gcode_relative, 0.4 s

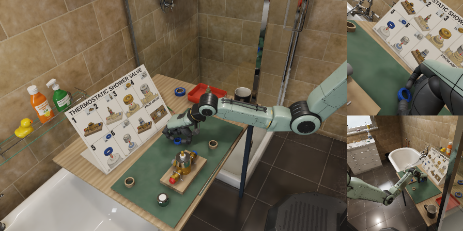R 728 153 841, 4 0 -100, 100 0 4, 17, tips 22 31 128, 23 80 131, 8 54 76, -14 51 67. Camera 342 872 1691, 36 -67 -65, -91 -41 -9

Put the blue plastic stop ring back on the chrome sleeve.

G91 G1 X-0.4 Y-0.1 Z7.3 A0.0 B0.0 C0.0 S1.8
